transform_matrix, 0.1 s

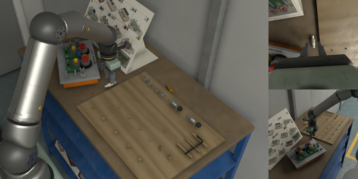R 527 230 45, 0 0 -100, -6 -100 0, 30. Base. Camera -39 -680 1040, 43 56 -71, 80 -60 0
matrix: 0.998 -0.059 0.002 0.527 -0.059 -0.998 0.002 0.230 0.001 -0.002 -1.000 0.045; gripper: 0.030
base: 0.000 0.000 0.000

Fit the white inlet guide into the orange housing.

matrix: 0.998 -0.059 0.002 0.527 -0.059 -0.998 0.002 0.230 0.002 -0.002 -1.000 0.025
